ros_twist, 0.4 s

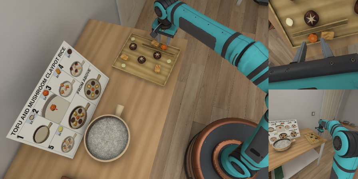R 602 -436 73, 0 1 -100, 97 -22 0, 39. Camera 528 192 898, 17 -37 -91, -97 -25 -8

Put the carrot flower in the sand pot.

twist: {linear: {x: -0.002, y: -0.003, z: -0.014}, angular: {x: 0.00, y: 0.00, z: -0.16}}
gripper: {position: 0.039}
